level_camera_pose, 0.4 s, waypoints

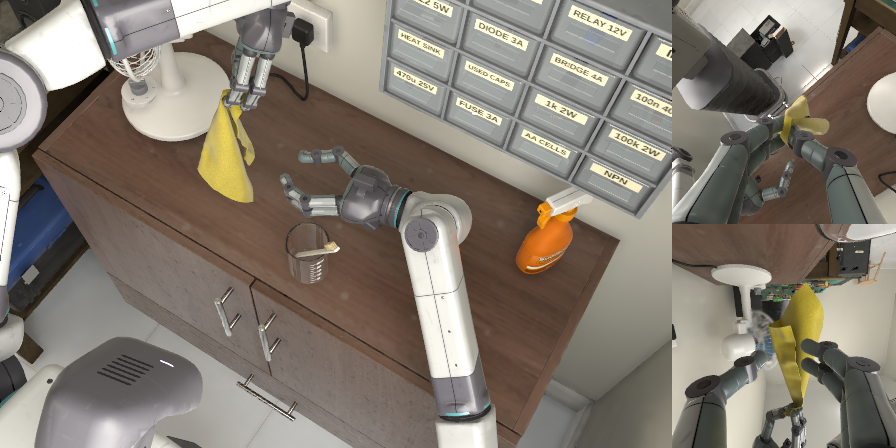R -51 954 606, -88 13 45, -45 1 -89, 36, tips 0 -27 146, 12 26 147, -12 26 147. L -129 805 632, -32 87 -37, -26 29 92, 0, tips 0 8 146, 12 -2 148, -12 -5 147. Camera 1950, 1 88 48, 100 -1 0
R487739402412513545455501411036t500500500i500500500m500500500 L468701408468587463474529592000t500500500i500500500m500500500

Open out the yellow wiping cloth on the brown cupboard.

R482740404410507542458500409036 L468701408465588468484529595000t500490496i500507497m500506497
